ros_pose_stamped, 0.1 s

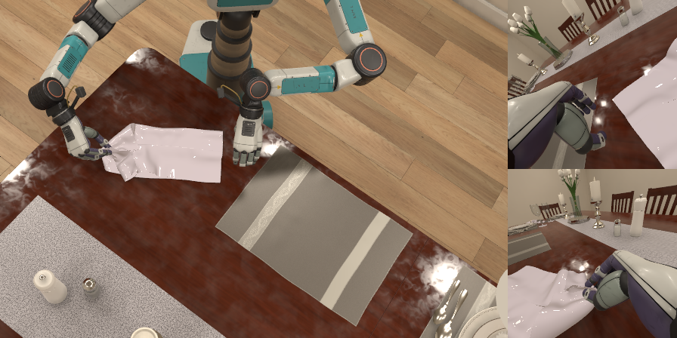R 461 -442 57, 9 71 -70, 99 -13 0, 0, tips 16 39 123, 21 53 120, 3 49 123, -12 48 120, -28 61 108. L 517 -80 81, 1 -1 -100, -97 23 -1, 45, tips 15 -17 122, 21 -77 123, 4 -77 123, -12 -78 120, -27 -79 106. Camera 1191 -333 1557, -38 18 -91, 17 98 12
right_pose: {position: {x: 0.4612, y: -0.4419, z: 0.0575}, orientation: {x: -0.692, y: -0.610, z: -0.289, w: 0.255}}
right_gripper: {position: 0.0000}
right_thumb: {thumb_x: 0.0161, thumb_y: 0.0388, thumb_z: 0.1225}
right_index: {index_x: 0.0209, index_y: 0.0531, index_z: 0.1205}
right_middle: {middle_x: 0.0029, middle_y: 0.0485, middle_z: 0.1233}
right_ring: {ring_x: -0.0121, ring_y: 0.0478, ring_z: 0.1196}
right_little: {little_x: -0.0280, little_y: 0.0612, little_z: 0.1078}
left_pose: {position: {x: 0.5170, y: -0.0800, z: 0.0809}, orientation: {x: -0.619, y: 0.786, z: -0.005, w: 0.001}}
left_gripper: {position: 0.0450}
left_thumb: {thumb_x: 0.0152, thumb_y: -0.0172, thumb_z: 0.1217}
left_index: {index_x: 0.0208, index_y: -0.0773, index_z: 0.1230}
left_middle: {middle_x: 0.0039, middle_y: -0.0771, middle_z: 0.1226}
left_ring: {ring_x: -0.0123, ring_y: -0.0779, ring_z: 0.1198}
left_little: {little_x: -0.0275, little_y: -0.0793, little_z: 0.1065}

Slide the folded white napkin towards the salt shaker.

right_pose: {position: {x: 0.4620, y: -0.4452, z: 0.0527}, orientation: {x: -0.692, y: -0.610, z: -0.291, w: 0.254}}
right_thumb: {thumb_x: 0.0165, thumb_y: 0.0519, thumb_z: 0.1173}
right_index: {index_x: 0.0205, index_y: 0.0471, index_z: 0.1183}
right_middle: {middle_x: 0.0040, middle_y: 0.0436, middle_z: 0.1208}
right_ring: {ring_x: -0.0121, ring_y: 0.0483, ring_z: 0.1196}
right_little: {little_x: -0.0279, little_y: 0.0613, little_z: 0.1078}
left_pose: {position: {x: 0.5121, y: -0.0892, z: 0.0784}, orientation: {x: -0.629, y: 0.777, z: 0.001, w: -0.001}}
left_gripper: {position: 0.0453}
left_thumb: {thumb_x: 0.0153, thumb_y: -0.0167, thumb_z: 0.1219}
left_index: {index_x: 0.0208, index_y: -0.0775, index_z: 0.1230}
left_middle: {middle_x: 0.0039, middle_y: -0.0777, middle_z: 0.1227}
left_ring: {ring_x: -0.0123, ring_y: -0.0777, ring_z: 0.1198}
left_little: {little_x: -0.0277, little_y: -0.0799, little_z: 0.1064}
